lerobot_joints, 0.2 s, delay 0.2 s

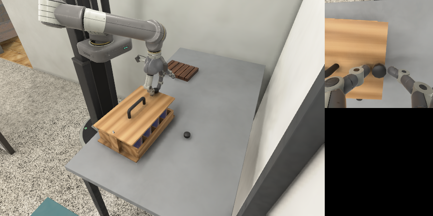R joints 65 65 86 111 -96 93 -84, 555 -68 142, 0 0 -100, -15 99 0, 37, tips 0 -31 176, 30 124 157, 0 29 178, -30 125 157. Torso joints 780. Base. Camera 1117 -679 741, -49 57 -66, 76 65 0
{"j1.pos": 65.2, "j2.pos": 65.1, "j3.pos": 86.1, "j4.pos": 110.9, "j5.pos": -95.6, "j6.pos": 92.9, "j7.pos": -84.1, "grip.pos": 25, "thumb_x.pos": 0.0, "thumb_y.pos": -31.4, "thumb_z.pos": 175.8, "index_x.pos": 30.3, "index_y.pos": 124.0, "index_z.pos": 157.5, "middle_x.pos": 0.0, "middle_y.pos": 29.3, "middle_z.pos": 178.1, "ring_x.pos": -30.3, "ring_y.pos": 124.5, "ring_z.pos": 157.2, "t1.pos": 780.4, "forward.pos": 0.0, "left.pos": 0.0, "turn_left.pos": 0.0}

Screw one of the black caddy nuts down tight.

{"j1.pos": 64.9, "j2.pos": 64.1, "j3.pos": 85.2, "j4.pos": 110.6, "j5.pos": -94.1, "j6.pos": 91.9, "j7.pos": -129.2, "grip.pos": 24, "thumb_x.pos": 0.0, "thumb_y.pos": -31.0, "thumb_z.pos": 175.7, "index_x.pos": 30.3, "index_y.pos": 124.1, "index_z.pos": 157.3, "middle_x.pos": 0.0, "middle_y.pos": 29.4, "middle_z.pos": 178.0, "ring_x.pos": -30.3, "ring_y.pos": 123.8, "ring_z.pos": 157.8, "t1.pos": 780.8, "forward.pos": 0.0, "left.pos": 0.0, "turn_left.pos": 0.0}
